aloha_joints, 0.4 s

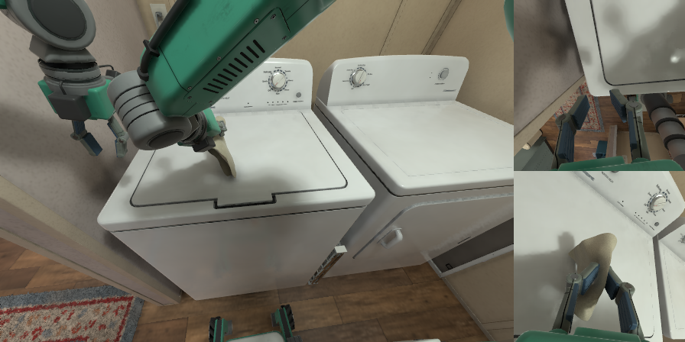R joints 136 -13 58 99 -94 -74 -86, 512 37 1065, 75 -26 -61, 2 -91 41, 4. L joints 155 15 27 109 -39 -65 42, 450 254 1083, 0 21 -98, 0 -98 -21, 34. Torso joints 292. Base. Head -8 44. Camera 124 -8 1299, 71 -10 -70, -14 -99 0
[2.709, 0.260, 0.470, 1.898, -0.689, -1.136, 0.726, 0.29, 2.378, -0.220, 1.010, 1.728, -1.637, -1.288, -1.498, 0.03, 0.292, 0.000, 0.000, 0.000, -0.140, 0.767]

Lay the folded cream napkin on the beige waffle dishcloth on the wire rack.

[2.708, 0.259, 0.470, 1.898, -0.688, -1.136, 0.726, 0.29, 2.370, -0.130, 0.945, 1.879, -1.741, -1.217, -1.377, 0.00, 0.292, 0.000, 0.000, 0.000, -0.143, 0.767]
